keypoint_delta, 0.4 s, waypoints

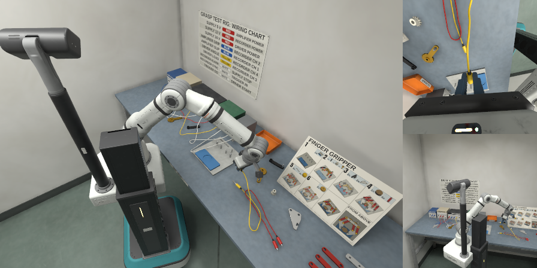R 193 836 663, -14 94 30, -91 -1 -42, 13. Base. Camera 1015, 0 68 73, 100 -1 0

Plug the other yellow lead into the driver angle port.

R528365497512499496531499517 B500500500
